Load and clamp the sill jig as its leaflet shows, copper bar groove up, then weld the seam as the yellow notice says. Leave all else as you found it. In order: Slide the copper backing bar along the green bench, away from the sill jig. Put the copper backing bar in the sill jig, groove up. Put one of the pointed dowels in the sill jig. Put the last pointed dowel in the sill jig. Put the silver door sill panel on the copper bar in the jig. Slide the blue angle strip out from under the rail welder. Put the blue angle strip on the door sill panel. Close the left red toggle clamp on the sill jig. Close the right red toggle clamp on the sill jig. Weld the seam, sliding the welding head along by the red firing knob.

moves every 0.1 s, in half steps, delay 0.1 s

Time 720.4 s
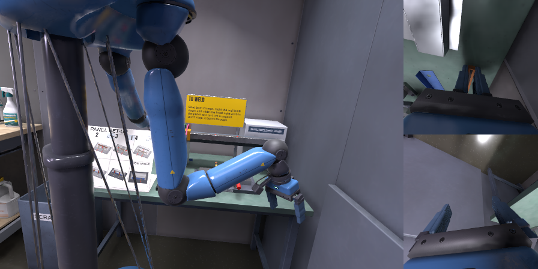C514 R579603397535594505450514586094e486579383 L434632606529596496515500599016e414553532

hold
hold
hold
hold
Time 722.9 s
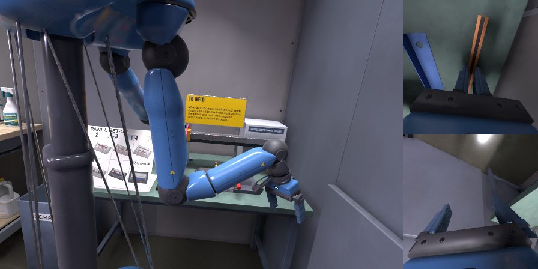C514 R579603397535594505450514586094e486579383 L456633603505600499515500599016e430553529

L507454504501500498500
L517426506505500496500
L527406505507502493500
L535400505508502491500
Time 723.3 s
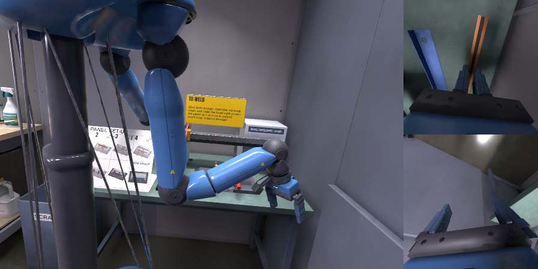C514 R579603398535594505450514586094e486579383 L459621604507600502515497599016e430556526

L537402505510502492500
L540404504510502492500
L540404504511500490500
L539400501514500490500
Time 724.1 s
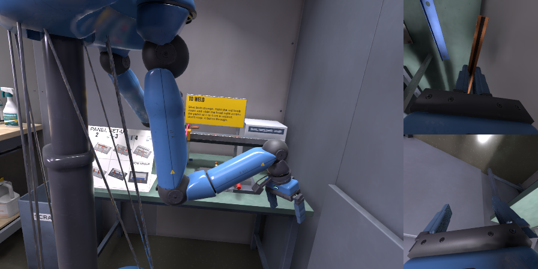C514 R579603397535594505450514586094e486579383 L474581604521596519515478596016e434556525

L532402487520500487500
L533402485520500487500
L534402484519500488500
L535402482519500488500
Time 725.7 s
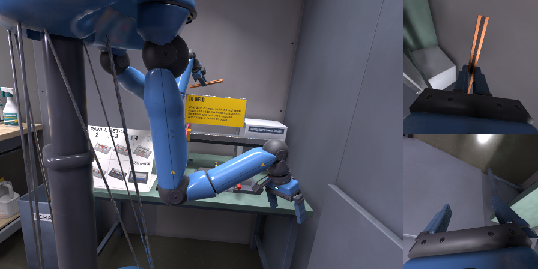C514 R579603397535594505450514586094e486579383 L506505588544562564503427568016e459541525

hold
hold
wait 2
L499498497
L499498497
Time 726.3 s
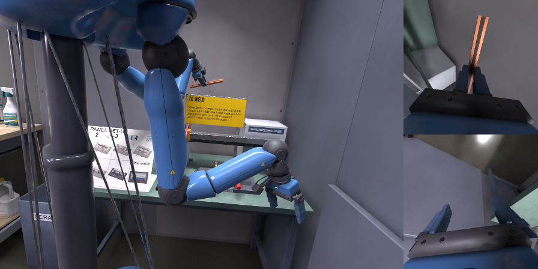C514 R579603397535594505450514586094e486579383 L506505589544562564503427568016e459541525

hold
hold
B499498502
B497491507
B494481514
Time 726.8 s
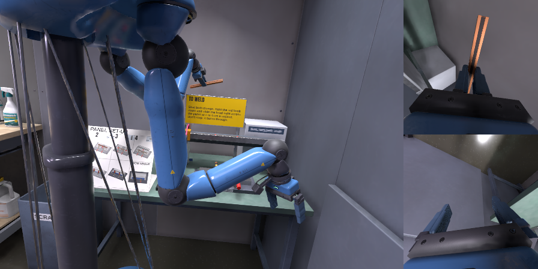C514 R579603398535594505450514585094e486579383 L506506589544562564503427569016e458541525

B490472521
B487465527
B486459532
B486456535
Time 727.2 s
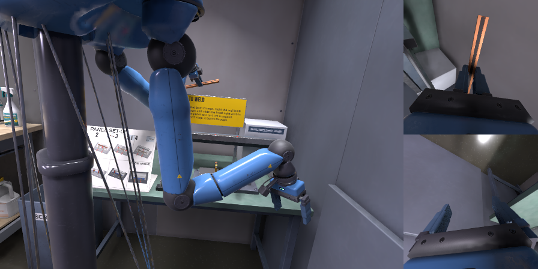C514 R585603395534594508444514582094e494579372 L497506580539562567498427569016e454541511

B485455535
B485456534
L500498500 B487459532
B489465528
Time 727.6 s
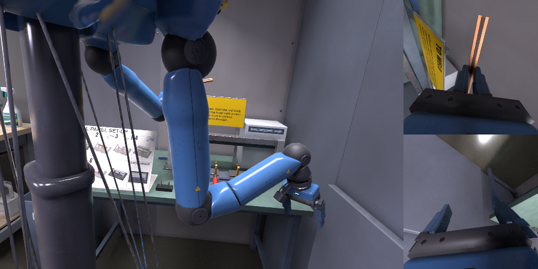C514 R592603392534594511436514576094e502579363 L487506568533562571491427568016e451541497

B490472522
B493481515
B496490508
hold
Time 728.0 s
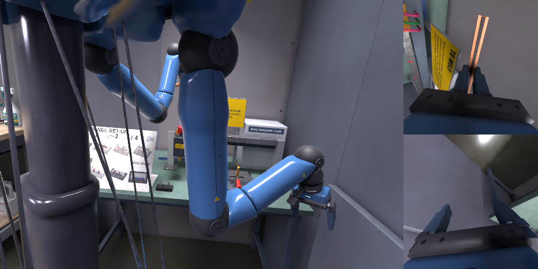C514 R598603391532594514431513571094e510579355 L481505558528562573487427567016e450541486

hold
hold
hold
hold
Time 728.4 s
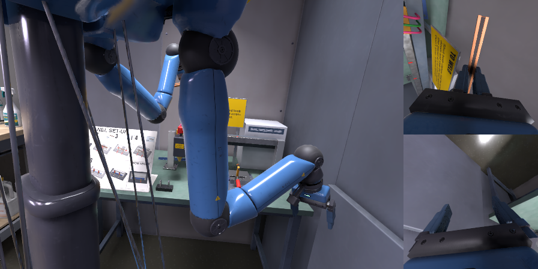C514 R598603392533594514431514571094e511579355 L480506559527563573486427567016e450541485

hold
hold
hold
L500500497
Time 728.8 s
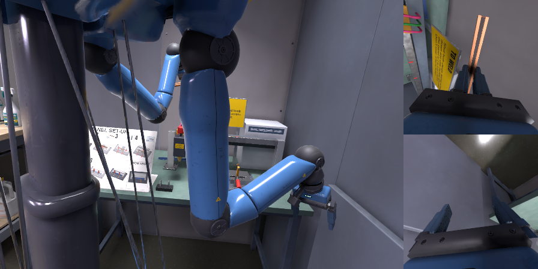C514 R598603391533594514431514571094e511579355 L481505558527562573486427567016e450541485

L513514488499500501500
L527528474496500501500
L543544464493500501500
L553556460491500503500
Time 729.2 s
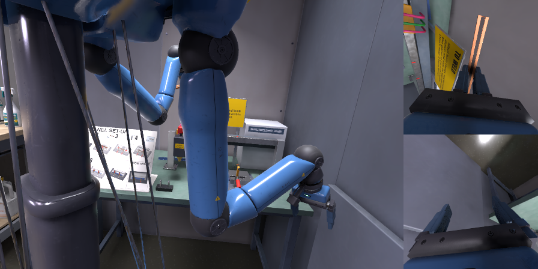C514 R598603391533594514431514571094e510579355 L485511555527564572487429569016e453545481

L557566459489502503500
L560570459486502505500
L560572459483502505500
L559572460480502505500
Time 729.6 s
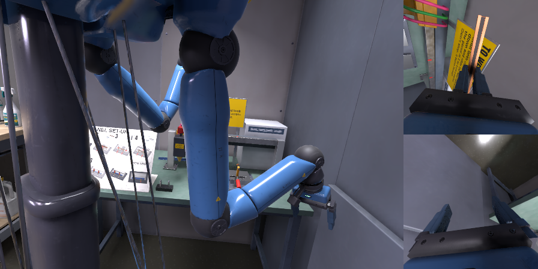C514 R598603391533594514431514571094e510579355 L496524547525571566489435575016e457550473

L559574460479502507500
L557574462479502507500
L552578462479502507500
L546580461476502507500
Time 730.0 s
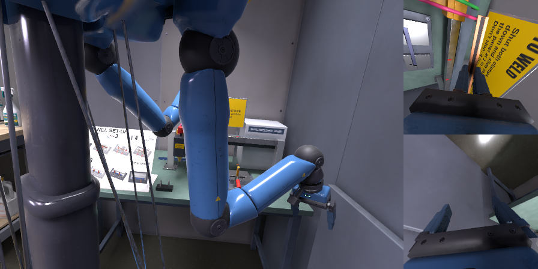C514 R598603391533594514431514571094e510579355 L511544538521583551494449586016e461553466

L545580460476504507500
L545578460476504507500
L542580457476502507500
L539580454476502504500
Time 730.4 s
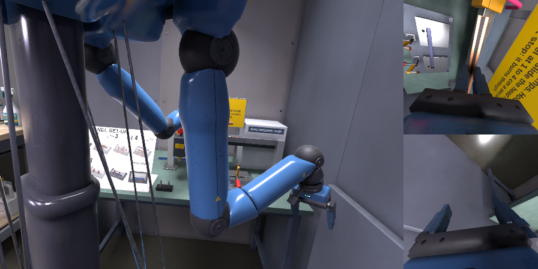C514 R598603391533594514431514571094e510579355 L520561530517592536498464593016e463553463

L534584454476504504500
L531584454476504507500
L529584453476502507500
L528586454476502504500
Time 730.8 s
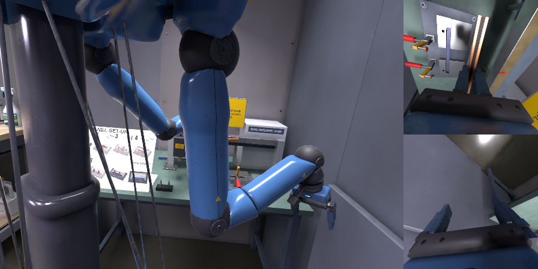C514 R598603391533594514431514571094e510579355 L528581520513598517501483598016e465553461

L528588457476502504500
L528588460476502504500
L528586462477502502500
L525582465480502502500
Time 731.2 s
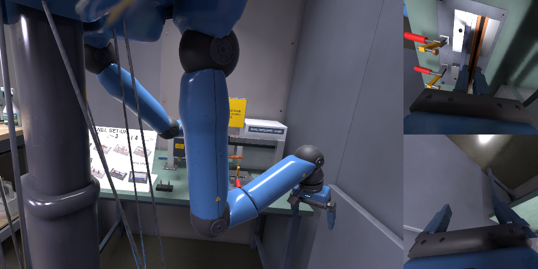C514 R598603391533594514431514571094e510579355 L535602510509600498503502600016e468551461

L518568475486502503500
L510550485492502500500
L504524493
hold
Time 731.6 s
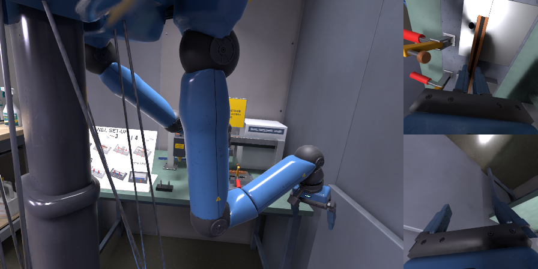C514 R598603391533594514431514571094e510579355 L539619504507599486504514599016e474544464

hold
hold
hold
hold
L500496503
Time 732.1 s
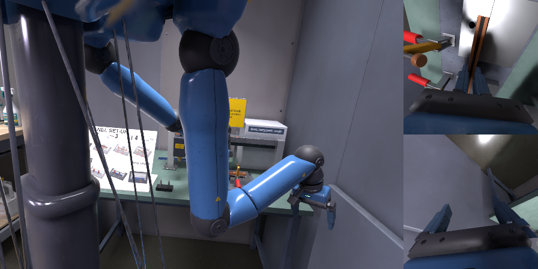C514 R598603391533594514431514571094e510579355 L539619504507599486504514599016e474544464

hold
hold
L499496499
hold
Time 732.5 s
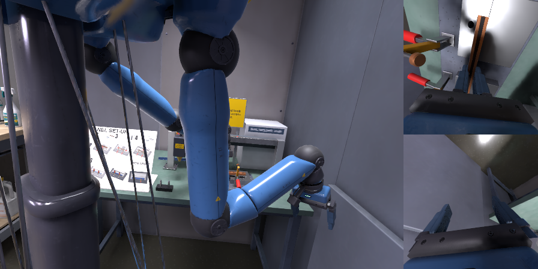C514 R598603391533594514431514571094e510579355 L539619505507599486504514599016e474544464

L500500497
L500504497
L500508497499500501500
L499508499
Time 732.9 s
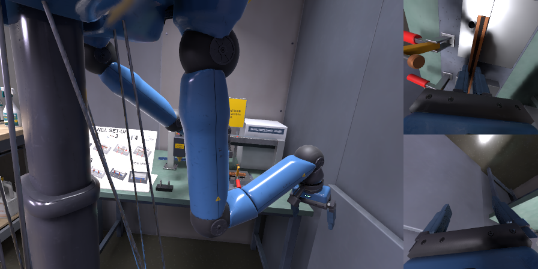C514 R598603391533594514431514571094e510579355 L539620504507599486504514599016e474544464

L496504501
L493500501
L492500500500500500500
L494502500500500503500
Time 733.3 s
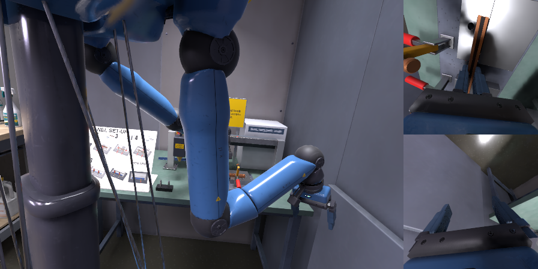C514 R598603391533594514431514571094e510579355 L538621504506599485504514599016e474543464

L496504501
L497504506504500502500
L497506506508500500500
L499508501513500499500
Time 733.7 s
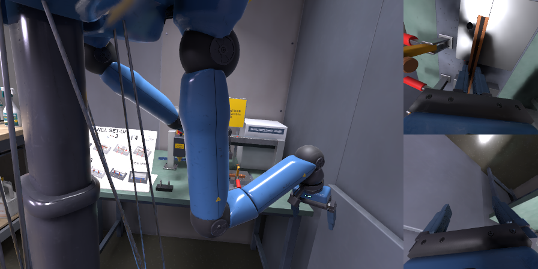C514 R598603391533594514431514571094e510579355 L538622505505599488505511599016e475542464

L499506499516498499500
L499506499516498499500
L499506499511500500500
L497506497
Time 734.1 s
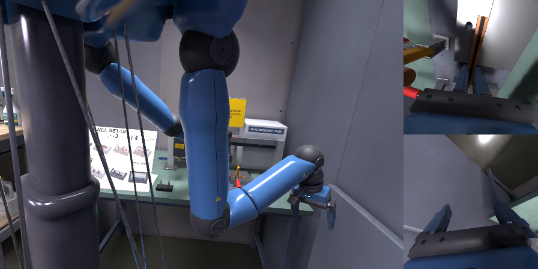C514 R598603391533594514431514571094e510579355 L538624505505600499505501600016e472549459

L499504499
hold
L496500498
hold
hold
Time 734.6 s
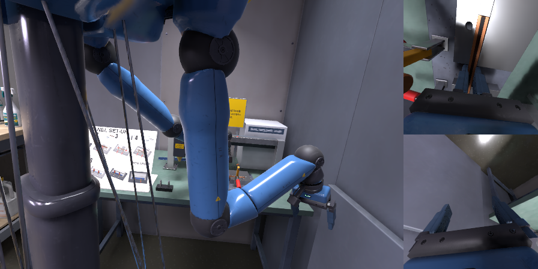C514 R598603391533594514431514571094e510579355 L538625505505600500505500600016e472549459

L499502499500498500514
L499502499500498500512
hold
hold
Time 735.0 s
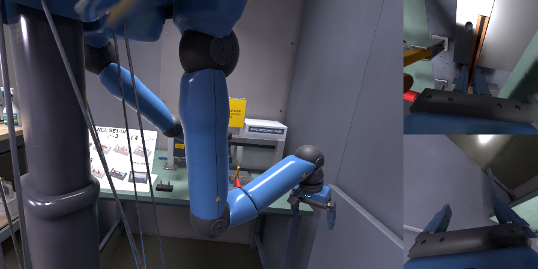C514 R598603391533594514431514571094e510579355 L538625505505600500504500600016e472549459

hold
hold
L499486501
L499464501
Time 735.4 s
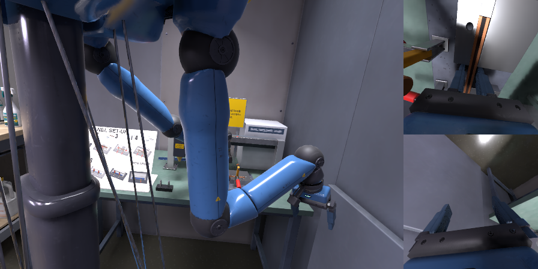C514 R598603391533594514431514571094e510579355 L538625505505600500504500600028e472549459

L489448503501500501500
L472438505504496504500
L452434505507494507500
L431432500510494507500
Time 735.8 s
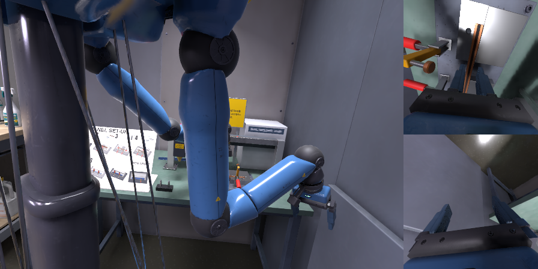C514 R598603391533594514431514571094e510579355 L534613506504600502502498600028e467555456

L417444488511494506500
L414466471510494504500
L416490456510496502500
L419512444508500500500
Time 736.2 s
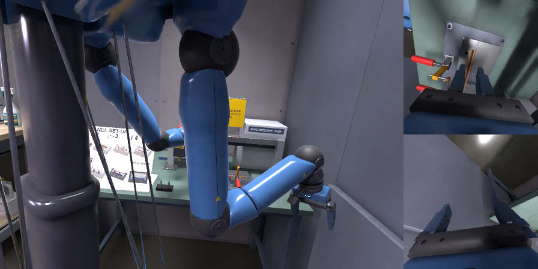C514 R598603391533594514431514571094e511579355 L516603501501599510498490599028e453567446

L424530437506502497500
L425538436503502497500
L422540439500504497500
L418536443497504497500
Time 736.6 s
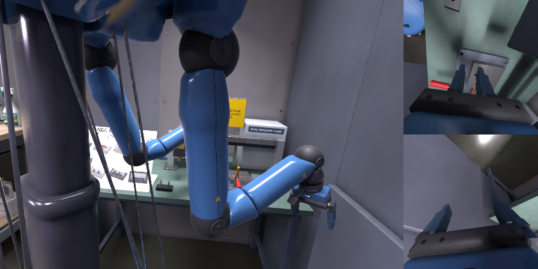C514 R598603391533594514431514571094e511579355 L501608490503599515498486599028e439575435

L411526450494504500500
L403514462491504503500
L399508475487504504500
L394504485486504505500
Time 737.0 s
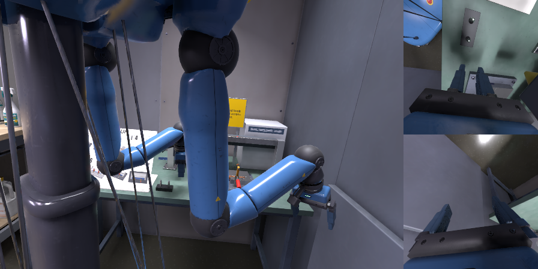C514 R598603391533594514431514571094e511579355 L481614479504599511502489599028e422579422

L405506494487502507500
L431514497489502505500
L459514501493502504500
L483508500
